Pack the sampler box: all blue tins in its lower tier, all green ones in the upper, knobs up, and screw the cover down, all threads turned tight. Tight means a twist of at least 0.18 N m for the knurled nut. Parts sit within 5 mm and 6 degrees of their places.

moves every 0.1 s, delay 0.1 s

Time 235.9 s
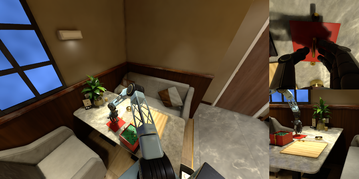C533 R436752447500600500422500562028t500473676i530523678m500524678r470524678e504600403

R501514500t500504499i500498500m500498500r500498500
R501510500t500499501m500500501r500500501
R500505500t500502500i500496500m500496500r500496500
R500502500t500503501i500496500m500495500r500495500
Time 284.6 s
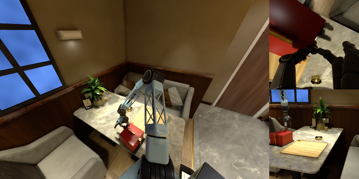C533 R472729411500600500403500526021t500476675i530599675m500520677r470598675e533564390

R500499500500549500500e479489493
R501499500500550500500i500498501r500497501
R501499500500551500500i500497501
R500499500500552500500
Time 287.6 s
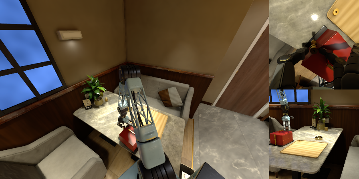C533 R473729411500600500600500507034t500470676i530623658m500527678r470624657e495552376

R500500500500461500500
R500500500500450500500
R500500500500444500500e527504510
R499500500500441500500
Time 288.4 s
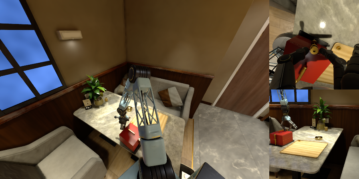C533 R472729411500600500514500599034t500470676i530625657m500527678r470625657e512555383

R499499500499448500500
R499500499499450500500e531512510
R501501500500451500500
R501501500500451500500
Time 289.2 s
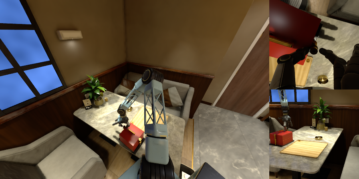C533 R472729411500600500403500524034t500470676i530625657m500527678r470625657e534564390

R499501499500455500500
R501501500500456500500
R500500499500456500500e517513504
R499499499500456500500
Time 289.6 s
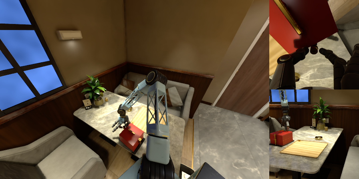C533 R472729411500600501409500459034t500470676i530625657m500527678r470625657e541569392

R501500500500457500500
R501500501500457500500t500501500m500499500e514511503
R500500500500456500500t500505500m500495500
R500500500500456500500e513512503
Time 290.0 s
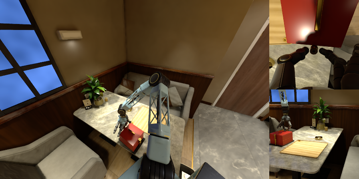C533 R472729411500600500451500413033t500471676i530625657m500527678r470625657e548574393

R500500500500462500500t500505500m500495500
R500500500500481500500t500501500m500498500
R500500499500503500500t500504499i500497503m500495498r500497503
R499500499500524500500t500507497i500493506m500490496r500495505e494495499
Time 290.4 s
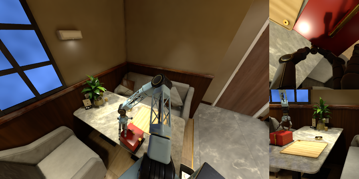C533 R473729411500600500498500400025t500474676i530625657m500523678r470625657e552577394

R499500499500538500500t500509497i500493506m500488496r500493506
R500500500500544500500t500509497i500492506m500489496r500492506e489491498
R500499500500544500500i500492506r500492506
R500499500500544500500t500510497i500492506m500488496r500492506
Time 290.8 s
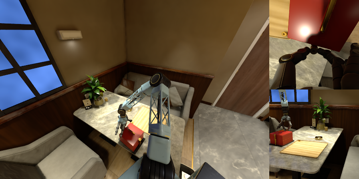C533 R472729411500600500454500411021t500475676i530618663m500520677r470617663e548574394

R500499500500544500500i500492505r500492505e487490497
R500500500500544500500i500492505r500492505
R501500500500544500500i500492505r500492505
R500499500500545500500i500492505r500492505e484489496
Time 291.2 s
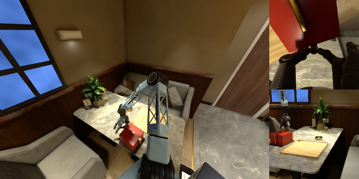C533 R472729411500600501410500456021t500476676i530608670m500520677r470608669e543570392

R500499500500546500500i500493504r500492505
R500500500499546500500
R500500500499545500500
R500500499500546500500e480489494
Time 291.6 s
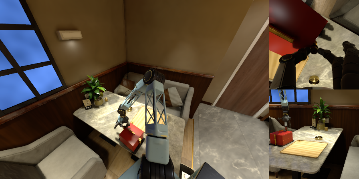C533 R472729411500600500402500520021t500477675i530600675m500520677r470599675e535565390

R500500500500547500500i500498501r500500499
R500500500500547500500
R500500499500549500500r500499500e475488492
R500500499500551500500r500497501
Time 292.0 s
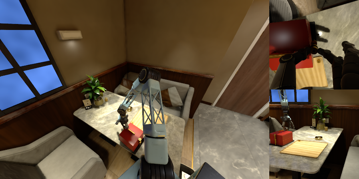C533 R472729411500600500430500571021t500477675i530598675m500520677r470598675e526560388

R501500500500552500500
R501500500500553500500e473491491
R501500500500555499500
R501500499499557500500
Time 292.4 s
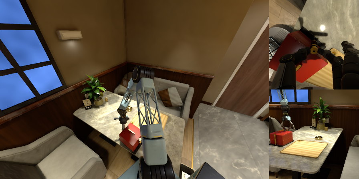C533 R472729412500600500506500600021t500477675i530598676m500520677r470595676e515556384

R500500499500559500500
R501500499500559500500e472494490
R501500499500559499500
R501500499500559500500t500508497m500488496
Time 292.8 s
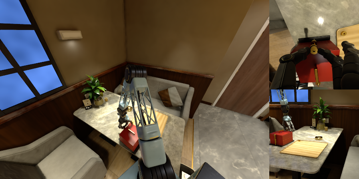C533 R472729412499600500579501562021t500477675i530597676m500520677r470595676e503553380

R500499500500544500500t500504499m500494499e483498493
R501499500500521500500t500501500m500501500
R501500500t500499500
Rm500501500
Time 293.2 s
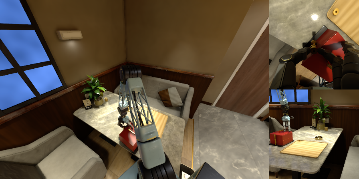C533 R473729412499600500600501505022t500475676i530597676m500521678r470595676e496552377

Rt500500499m500501500
Rt500499500m500502500
Rt500497500m500504500
Rt500497500
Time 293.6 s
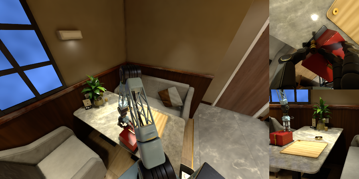C533 R473729411499600500600501505026t500474676i530597676m500523677r470595676e496552377

Rt500497499
Rt500499500i500511494m500502500r500512494
Rt500499500i500516490r500520489
Ri500516490r500520488
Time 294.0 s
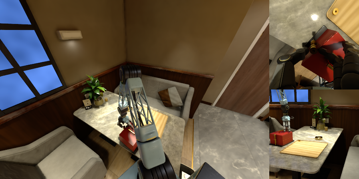C533 R473729411499600500600501505032t500471676i530603673m500526678r470601673e496552377

Ri500514490m500501500r500516489
Ri500512490r500511491
Ri500509492r500508493
Ri500506495r500505496
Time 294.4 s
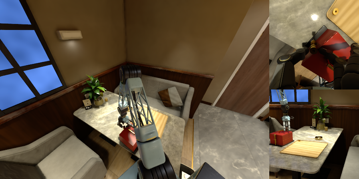C533 R473729411499600500600501505033t500471676i530620661m500527678r470621660e496552377

hold
R499499500
hold
hold
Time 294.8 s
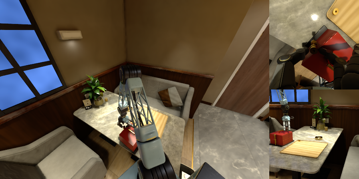C533 R473729411499600500600501505033t500471676i530625657m500527678r470625657e496552377

hold
R501497500
R500494500
R501486501
R503478503500499499500
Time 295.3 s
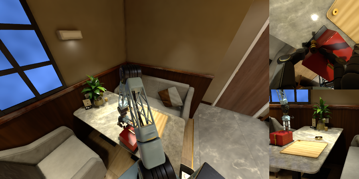C533 R473728412499600500600501505033t500471676i530625657m500527678r470625657e497551376

R508478511500496500500
R514484523500492500500
R522499536499487500500e533510517
R528513546499483500500e537524528
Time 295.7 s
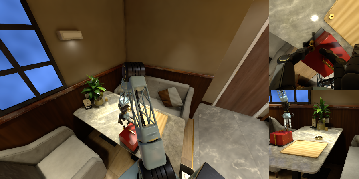C532 R476720417500600501599500511033t500471676i530625657m500527678r470625657e502546374

R531526549500482500500e537535534
R530534549500482500500e533541534
R527539545500484500500
R523543541501485501500
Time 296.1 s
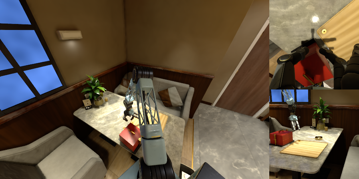C533 R486727433500600499595500532033t500471676i530625657m500527678r470625657e517559386

R517542531501489501500
R511537519501494500500
R504526508501497500500
R500514502
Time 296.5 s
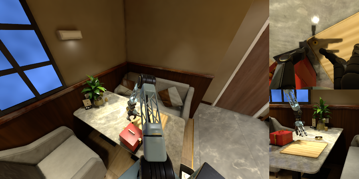C533 R494745449500600498587501550033t500471676i530625657m500527678r470625657e524577397

R500505500
hold
R500501499
hold
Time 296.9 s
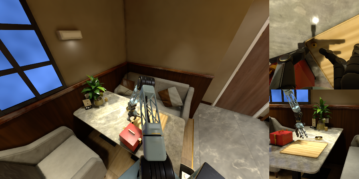C533 R495749450500600499586501551033t500471676i530625657m500527678r470625657e523580398

hold
hold
R501511500
R502521499e498517507
